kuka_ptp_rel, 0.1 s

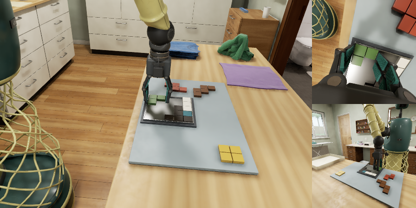R joints 132 21 14 111 -49 -33 -35, 694 -246 861, 0 0 -100, 96 -28 0, 66. Torso joints 631. Camera 510 -978 1292, 21 83 -53, 98 -21 5

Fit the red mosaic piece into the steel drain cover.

PTP_REL {A1 0.20, A2 0.00, A3 0.13, A4 -0.01, A5 0.15, A6 -0.25, A7 -0.04}
